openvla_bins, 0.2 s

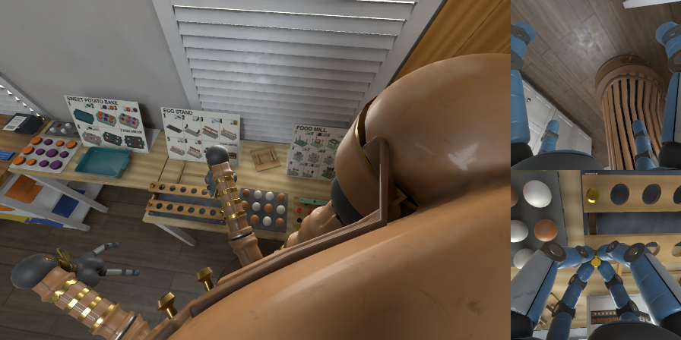R -151 102 930, -6 53 85, -61 -69 38, 15, tips 0 -17 179, 17 -1 179, 0 17 179, -17 0 179. L -571 404 758, 0 50 86, -7 -86 50, 195, tips 0 110 179, 110 0 179, 0 -110 179, -110 0 179. Base. Camera 991, 0 -50 -86

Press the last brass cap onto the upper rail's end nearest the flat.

129 128 128 128 128 128 0 128 128 128 128 128 128 128 128 128 128 128 128 128 128 128 128 128 128 255 128 128 128 128 128 128 128 128 128 128 128 128 128 128 128
